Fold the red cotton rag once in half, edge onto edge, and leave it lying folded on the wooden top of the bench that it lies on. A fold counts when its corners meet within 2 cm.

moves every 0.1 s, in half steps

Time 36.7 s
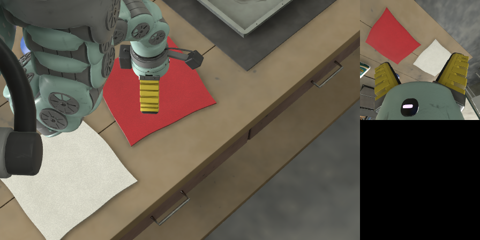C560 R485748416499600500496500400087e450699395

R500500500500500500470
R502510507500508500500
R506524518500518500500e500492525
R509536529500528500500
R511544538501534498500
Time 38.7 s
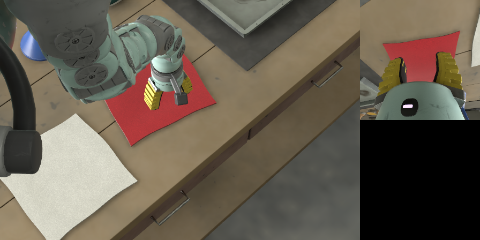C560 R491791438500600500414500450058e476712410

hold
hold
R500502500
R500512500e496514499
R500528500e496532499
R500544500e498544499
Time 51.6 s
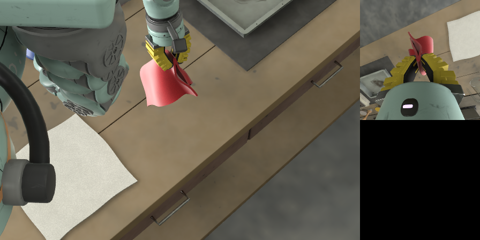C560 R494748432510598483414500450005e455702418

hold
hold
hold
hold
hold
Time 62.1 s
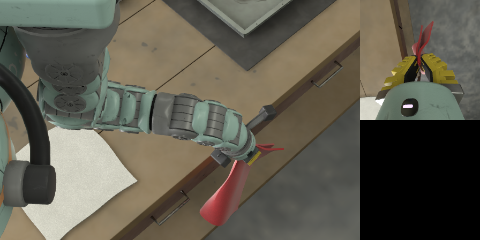C560 R533784398528592527568500427002e478728389

hold
hold
hold
hold
hold
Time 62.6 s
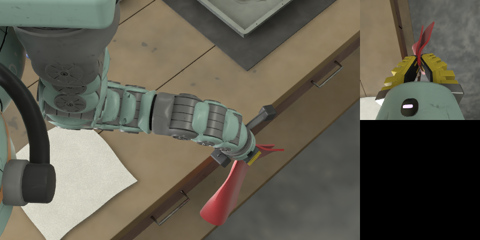C560 R533784398528592527568500427002e478728389

hold
hold
hold
hold
hold
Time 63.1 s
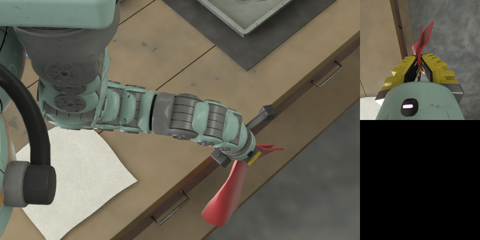C560 R533784398528592527568500427002e478728389

hold
hold
hold
hold
hold
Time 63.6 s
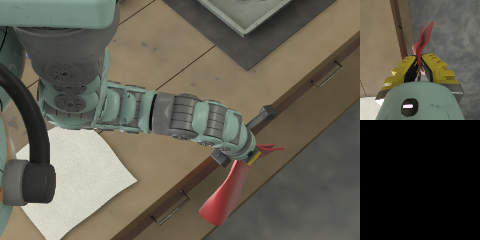C560 R533784398528592527568500427002e478728389

hold
R500506500e502502507
R500520500e502516507
R500538500e501534504
R500552500e501548498
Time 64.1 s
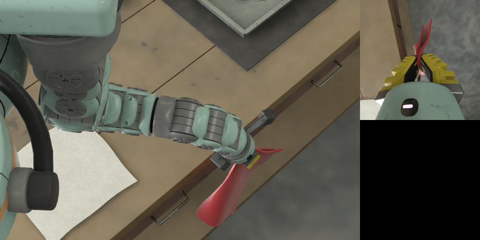C560 R533789398528592527568500427002e478731390

R500554500e501550498
R500550500e501548498
R500544500e500544500
R500538500e499542502
R500524500e499534504
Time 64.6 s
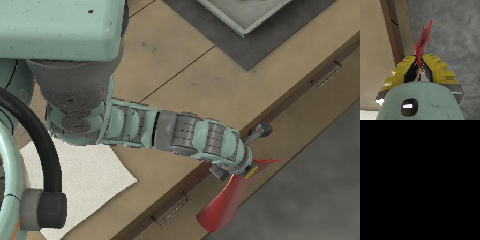C560 R533801398528592527568500427002e478743389

hold
hold
hold
hold
hold
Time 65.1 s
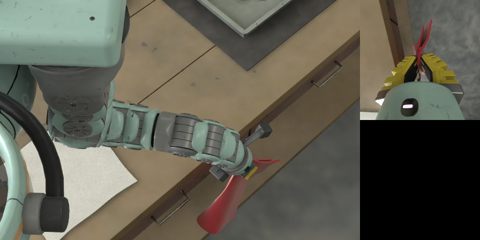C560 R533801398528592527568500427002e478745390

hold
hold
hold
hold
hold
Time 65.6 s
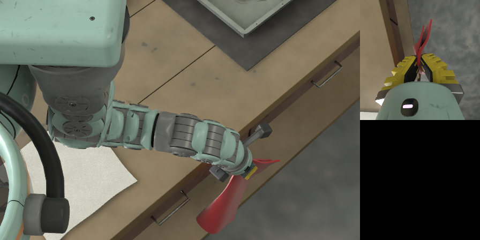C560 R533801398528592527568500427002e478745390

hold
R485506517499500498500
R468512537497502495500
R445516560495502495500
R436514570493504494500
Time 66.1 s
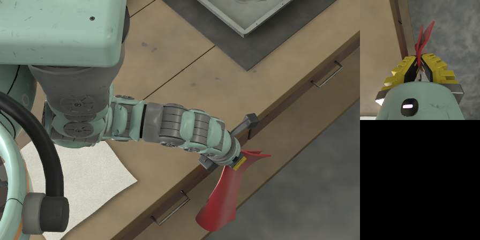C560 R526803406531592524567497426002e472744394

R429510577491504494500
R429506577491504494500
R431502575492504492500
R430502577494504492500e446472532
R430502579494504492500e450488516
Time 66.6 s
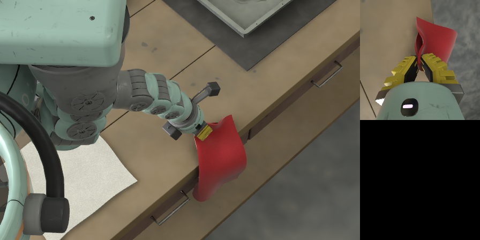C560 R508805426537591516564488424002e456736405

R432500578494504492500e458502504
R430502577494504492500e470510505
R429506577493504494500e483512510
R436506572496506493500
R441506569495506495500
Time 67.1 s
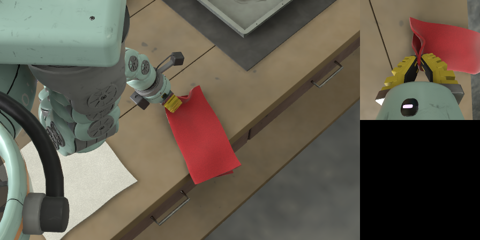C560 R490806444543590510561479423002e450738407

R448504559497504495500
R459504547497504497500
R463506538498504499500
R467504541498502499500e534492546
R468504537498502499500e532488554
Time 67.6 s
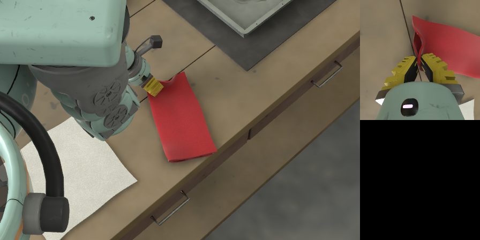C560 R480807456546588506559474423002e456738417

R471504532496502499500e526478560
R477504525496504499500e513474563
R482500520e500478548
hold
hold
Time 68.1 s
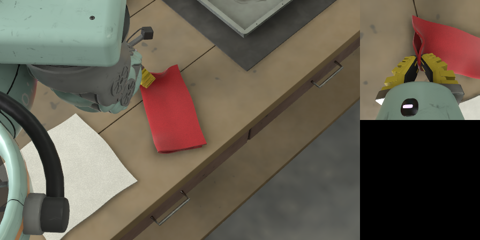C560 R476807460548588504557472422002e458733429

hold
hold
R500500500500500500535
R500500500
hold
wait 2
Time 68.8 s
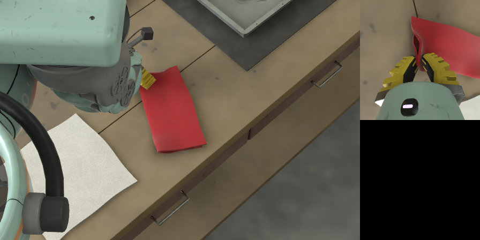C560 R476807460547588504557473422013e458733429

hold
hold
hold
hold
hold
R498496501
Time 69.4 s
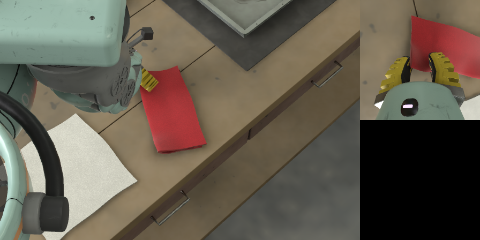C560 R476807460547588504557473422036e458733429

R486484505
R478474507499498504500
R474466506498498514500e491490477
R481462503498498522500e491492465
R486458496497498526500
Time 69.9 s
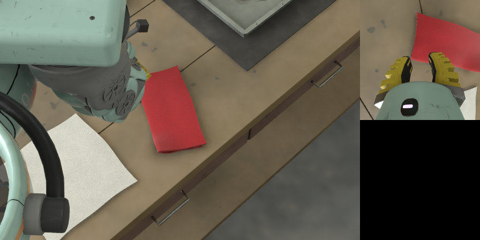C560 R471801461540592503560477423036e456731425

R502456492498496524500
R512456487496498522500
R517456482496498522500
R521460476496498522500
R527466468496496524500
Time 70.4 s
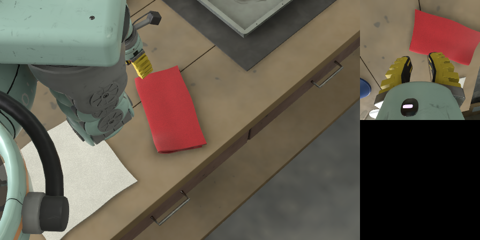C560 R473789458520598503565489425036e452725419

R527468468496496522500
R518478480498496516500
hold
hold
R498500499
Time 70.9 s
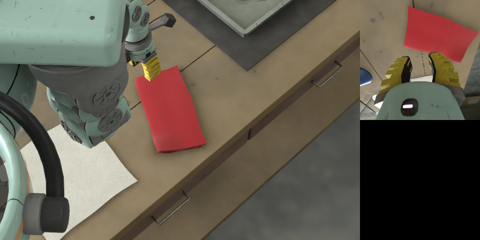C560 R477785454508600501567495426036e453722419

hold
hold
R507502473499508502500e491512485
R516506444499518504500e485524469
R525512420499524504500e485532455
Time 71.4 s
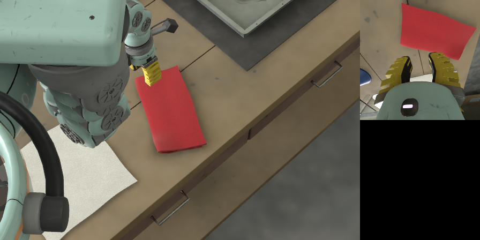C560 R478785449507600501563496423036e451724416

R530516415501526504500e495538449
R532524409501528504500e502540445
R531532411501530504500e506536446
R525550418499530504500e509532457
R522564429499528504500
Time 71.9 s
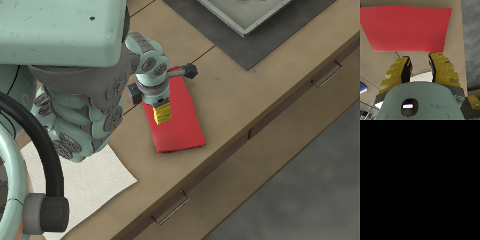C560 R485793428503600500543499410036e452733403

R514566452499524504500
R509558473499520504500
R504546493
R501538498500504500500
R500528500
